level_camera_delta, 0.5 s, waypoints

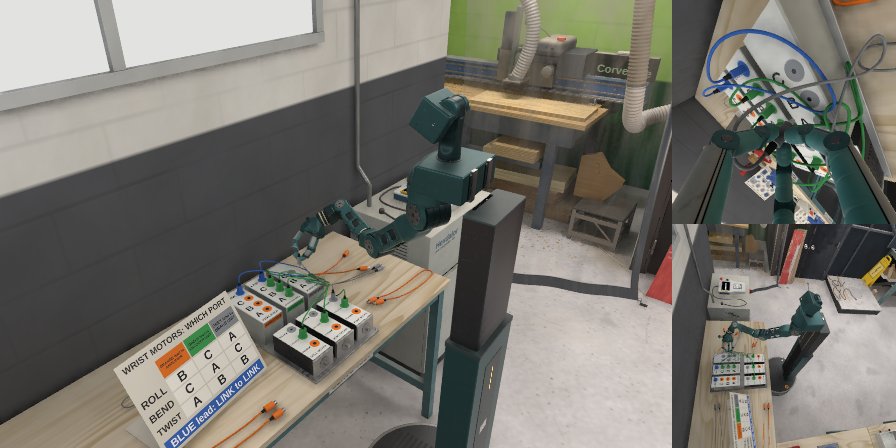R -157 1055 1671, -42 75 -51, 90 31 -30, 11, tips 0 -16 152, 8 5 149, -14 8 152. Base. Camera 1252, -1 48 88, 100 2 0

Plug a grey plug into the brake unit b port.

R499513500501501500489t500505498i500500500m506496497 B500500500
